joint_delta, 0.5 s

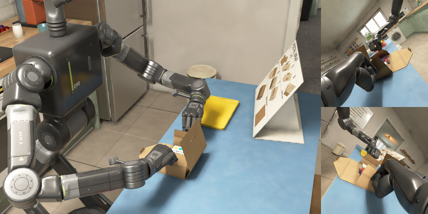R joints 36 47 -55 99 121 -40 -74, 416 -62 48, 10 57 -81, 14 80 58, 0, tips 21 44 81, 17 48 124, 6 43 74, -10 40 66, -22 38 60. L joints 25 41 -31 93 114 -62 -75, 423 119 47, 6 -57 -82, -9 81 -58, 0, tips 21 -44 80, 17 -48 124, 6 -44 74, -10 -40 66, -22 -38 59. Torso joints 322. Base. Camera 834 -1014 869, -36 79 -50, 92 39 -3

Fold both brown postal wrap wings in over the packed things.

R354453679424709371265501t500499500i500501500m500500500r500500500l500500500 L435450611409674403348500t500499500i499500500m500499501r500500500l500500500 B500500500
